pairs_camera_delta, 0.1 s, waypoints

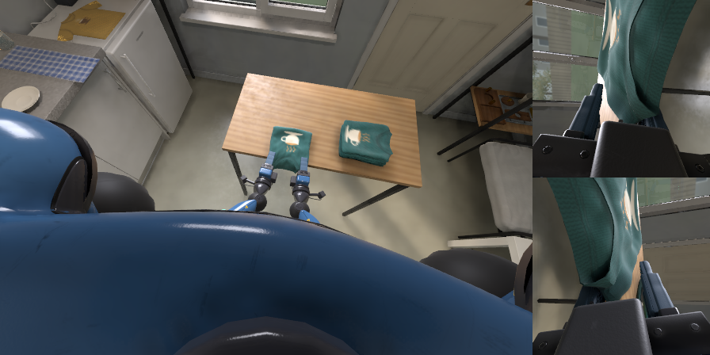R 161 -58 841, 16 -82 55, 2 -55 -84, 46. L 23 -85 854, 26 -80 54, -5 55 84, 46. Base. Camera 1620, 0 -36 -93

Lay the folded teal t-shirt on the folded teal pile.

R: position x=+0 y=+0 z=+0 rotation rx=-0.2 ry=+0.0 rz=+0.1 grip=-8 | L: position x=+1 y=-1 z=+1 rotation rx=+0.1 ry=+0.0 rz=-0.1 grip=-8 | base forward=+0 left=+0 turn_left=+0.0
